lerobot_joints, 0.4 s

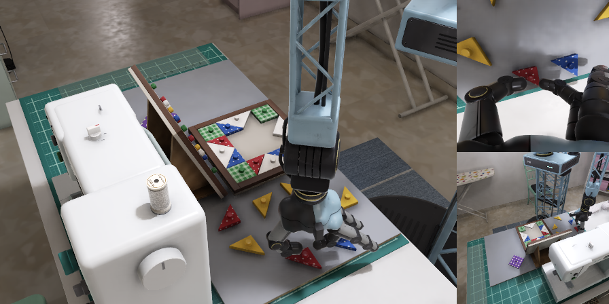R joints -68 62 6 118 -38 5 -114, 190 468 51, -5 -5 -100, -74 -67 8, 21, tips 0 -23 158, 30 116 165, 0 21 160, -30 124 157. Torso joints 671. Camera 7 1019 863, 41 -60 -69, -84 -55 -2
{"j1.pos": -67.8, "j2.pos": 61.6, "j3.pos": 5.9, "j4.pos": 118.4, "j5.pos": -38.0, "j6.pos": 5.3, "j7.pos": -113.6, "grip.pos": 14, "thumb_x.pos": 0.0, "thumb_y.pos": -23.0, "thumb_z.pos": 157.9, "index_x.pos": 30.3, "index_y.pos": 115.7, "index_z.pos": 164.6, "middle_x.pos": 0.0, "middle_y.pos": 21.4, "middle_z.pos": 160.4, "ring_x.pos": -30.3, "ring_y.pos": 124.3, "ring_z.pos": 157.0, "t1.pos": 671.3}

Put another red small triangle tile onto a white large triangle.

{"j1.pos": -68.1, "j2.pos": 62.1, "j3.pos": 5.7, "j4.pos": 118.0, "j5.pos": -38.0, "j6.pos": 4.8, "j7.pos": -113.4, "grip.pos": 14, "thumb_x.pos": 0.0, "thumb_y.pos": -22.8, "thumb_z.pos": 158.0, "index_x.pos": 30.3, "index_y.pos": 122.8, "index_z.pos": 159.1, "middle_x.pos": 0.0, "middle_y.pos": 21.5, "middle_z.pos": 160.4, "ring_x.pos": -30.3, "ring_y.pos": 124.4, "ring_z.pos": 156.9, "t1.pos": 671.4}
